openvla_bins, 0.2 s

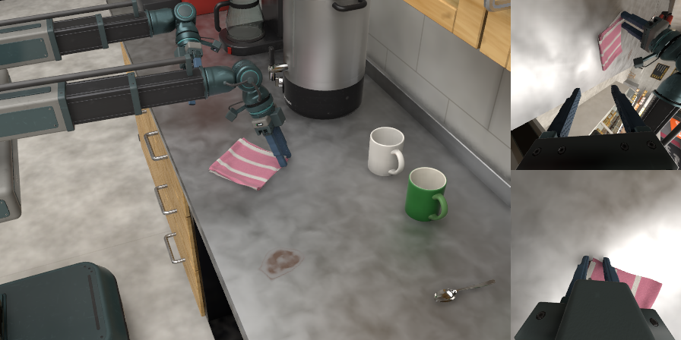R 73 -31 1434, 39 79 47, -32 60 -73, 27. L -157 -200 1520, 16 94 -29, 44 -33 -83, 59. Camera 890, -4 -78 -62

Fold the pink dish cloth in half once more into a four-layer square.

128 127 127 127 130 125 85 128 128 128 128 128 128 188
